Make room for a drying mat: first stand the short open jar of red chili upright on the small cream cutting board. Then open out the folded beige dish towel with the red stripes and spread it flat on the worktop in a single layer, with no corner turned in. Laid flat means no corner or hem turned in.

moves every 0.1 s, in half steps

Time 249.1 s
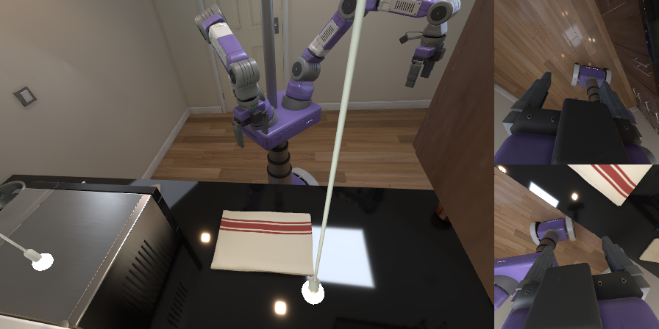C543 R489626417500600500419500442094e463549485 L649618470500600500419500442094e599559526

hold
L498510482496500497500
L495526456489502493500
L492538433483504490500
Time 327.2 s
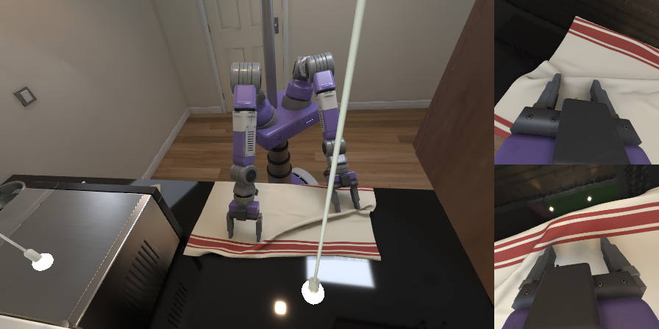C543 R473687357490587451402500520088e489578432 L567686377509565425401500488059e555594473

hold
hold
hold
R502472502 L503482506504502501507
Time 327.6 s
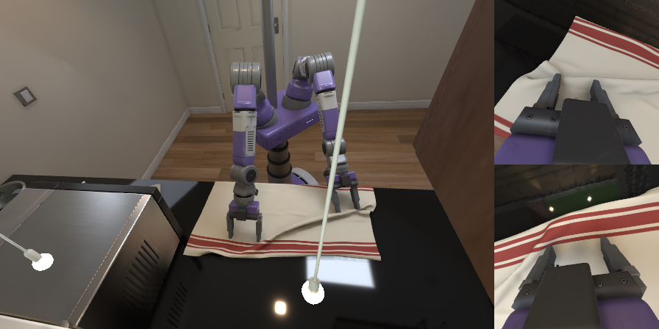C543 R473687357490587451402500520088e489578432 L567686377509565425401500488059e555594473

R511442505500500500500 L506460513508502501513
R536432501498498500500 L514448516510500501500
R562446496496498500500 L521456520510502501516
R587472487496496500500 L528470515510504501500
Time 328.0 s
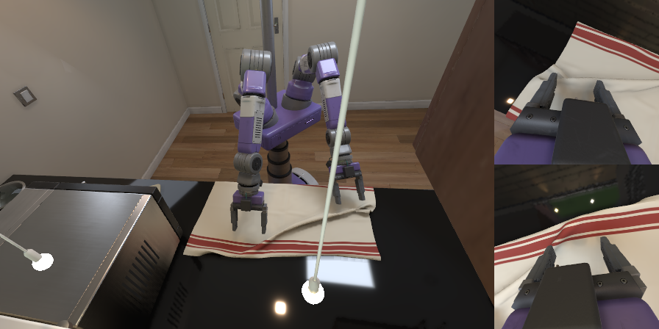C543 R481675357491586450402500519088e499572438 L569677381507570429401500490075e560586477

R602494481494494501500 L534486512510504501503
R606502479492492501500 L536492512508504501500
R606500481494492501500 L534490512506504499503
R607500483494494501500 L534490514508504499500
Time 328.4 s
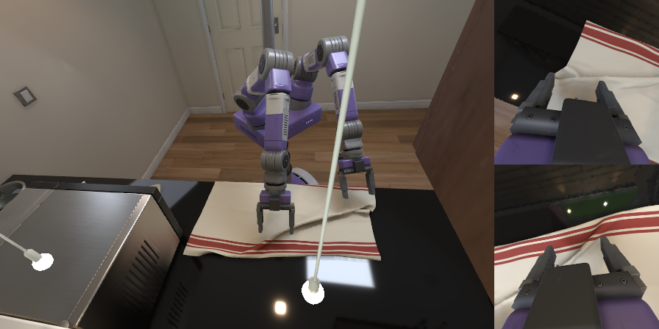C543 R504674353493584446401501513088e515575441 L577674383505574433400500492081e568583480

R607502483494494501500 L534490512508504501503
R607502483494492501500e581544522 L538490511508504501500
R607502483492492501500e580548524 L536490512508504501503
R607500483492492501500e571552523 L534490514508504501500
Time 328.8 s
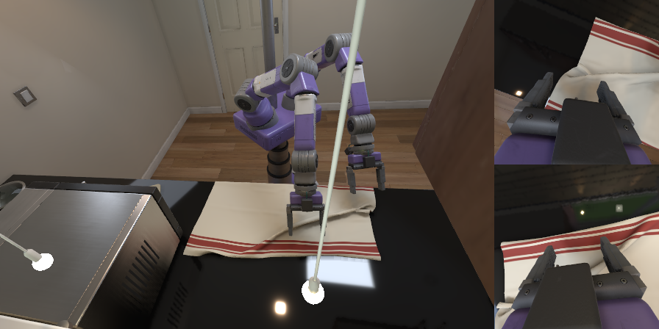C543 R527674349495581441400500508088e533585446 L584672386503579438400500496087e577582483

R605502483494494501500e563556522 L534490514506504501503
R599512484494494501500 L532494512506504501500
R585524485494494501500 L527492509506504499500
R551542492 L517496506504502500500
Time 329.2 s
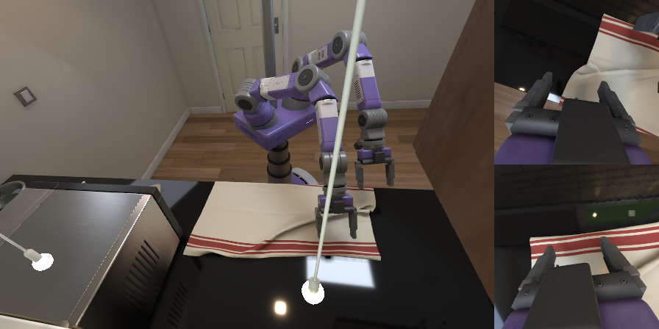C543 R549677346498578438400500504088e546598449 L591670389501582442400500499090e584581485

R518552496 L504498501
R502548498
R500534496
R500516484500504500500
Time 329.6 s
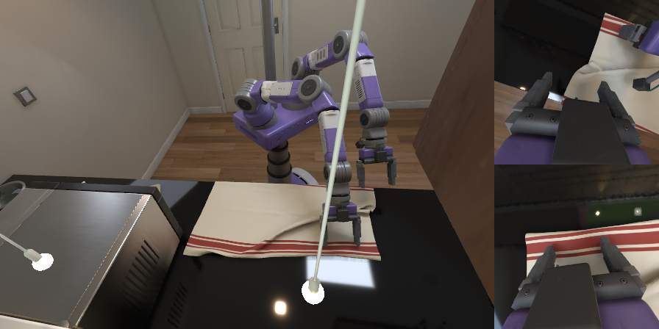C543 R552687345498578437400500503088e547605447 L592670389501582443400500499090e584581486

R496504468500510500500
R493504461500512500500
R493504461500510500500
R493504461500510500500
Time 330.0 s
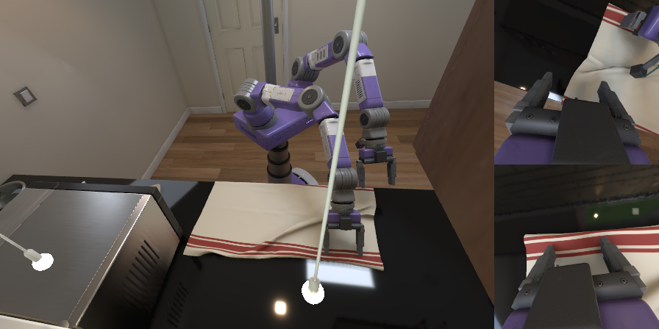C543 R551687337493578437401500511088e546614444 L592670389501582442400500499090e584581485

R493504461500512500500
R493504461500512500500
R493504463500510500500
R495504476500506500500
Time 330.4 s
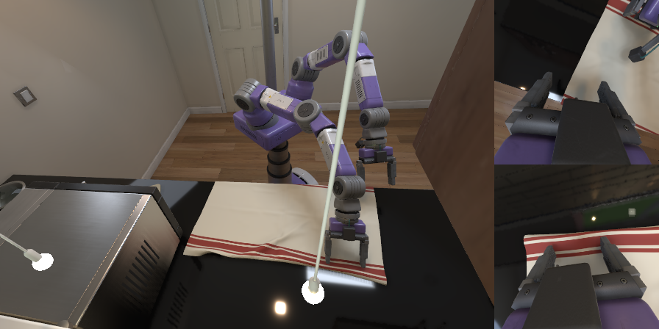C543 R550687329488578438402500519088e540624436 L592670389501582442400500499090e584581485

hold
hold
hold
hold
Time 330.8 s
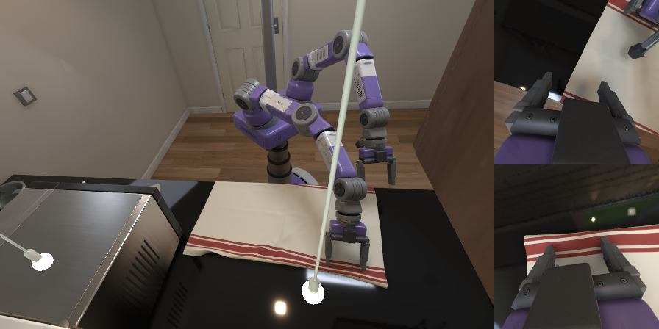C543 R550687328488578438402500520088e539625435 L592670389501582442400500499090e584581485

hold
hold
hold
hold
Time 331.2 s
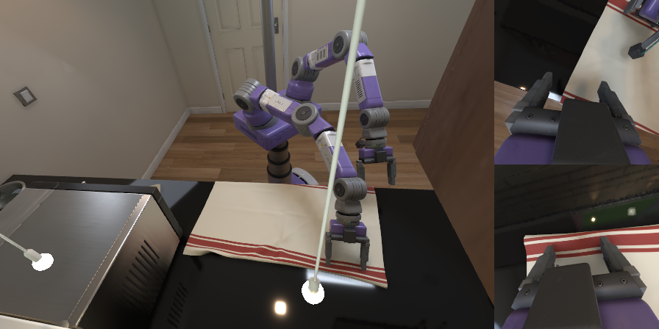C543 R550687328488577438402500520088e539625435 L592670389501582442400500499090e584581485

hold
hold
hold
hold
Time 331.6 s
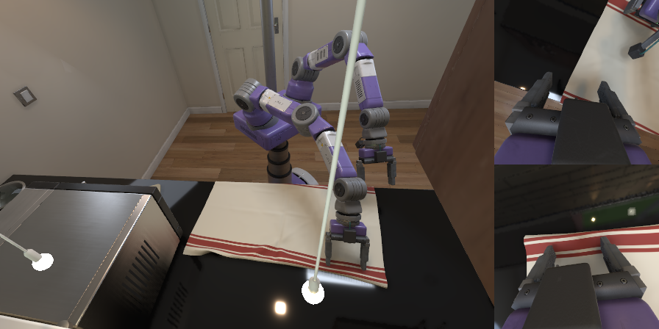C543 R550687328488577438402500520088e539625435 L592670389501582442400500499090e584581485

R493474507502502500500
R482444518504500500500
R458442533508500499500 L498500500
R430464549512500499500e509412527 L496498499498502500500
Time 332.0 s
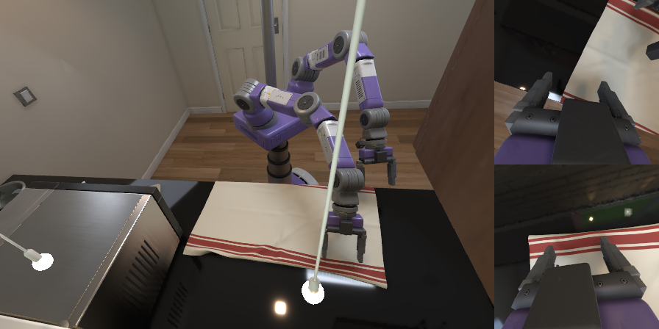C543 R547679331488579440402500520088e542614439 L592670389501582443400500499090e584581485

R414480557514498496500e497410525 L494500497
R411490560514498496500e480410517 L495500495
R409492560514498498500e467416508 L493500495498500500500
R409492560516498498500 L493500495
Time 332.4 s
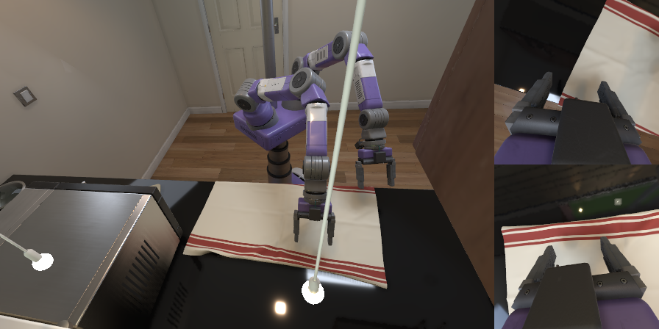C543 R526675345491585448402500518088e538594443 L591670388500581441400500500090e584582485

R409494562516498498500 L489502493496502500500
R407498560516500498500 L487502490
R406500558514500498500 L482504486496504500500
R408500558516500498500 L477506479494504499500
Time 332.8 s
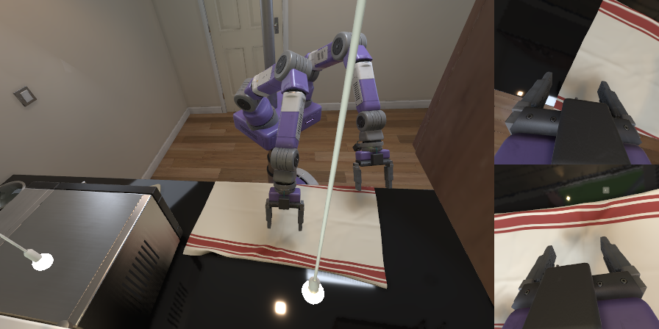C543 R506674359493590458401500517088e525579443 L588670386499580439400500502090e583583484

R406502558516500498500e441464497 L473508475494504499500
R406506556516500498500 L466510472494504501500
R406508556516500498500 L462510468492504501500
R406510558518500498500 L459512465490506501500
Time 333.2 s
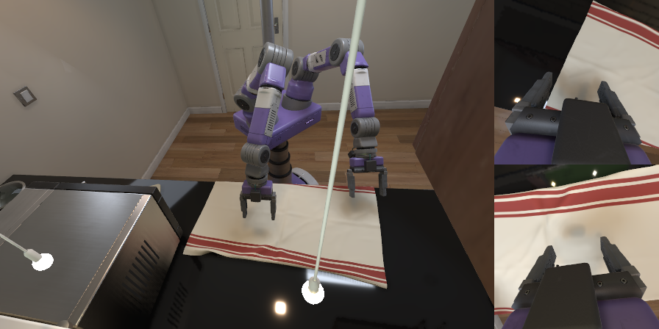C543 R485675371495595469401500517088e511571442 L581672380497576435400500505090e580587480

R406512558518500498500 L457514461490506501500
R406512556516500498500 L457514459492506501500
R408512556516500498500e450500488 L453516460492506499500
R414518553516500498500e458508483 L457520463490506499500
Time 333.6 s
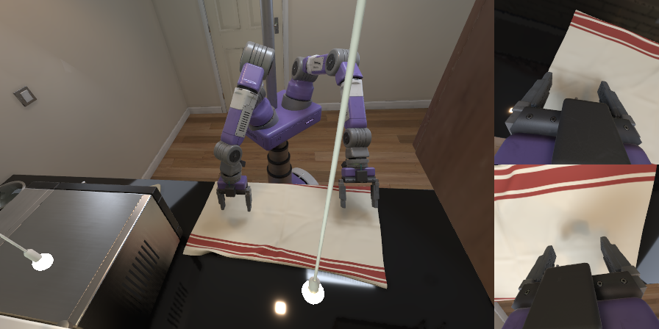C543 R464678384497598481401500516088e498569440 L571676371493572431400500510090e576594475

R442536535510500499500 L473536475
R472550518506500499500 L488552487496502500500
R489546507 L495548495
R499534504 L500534502
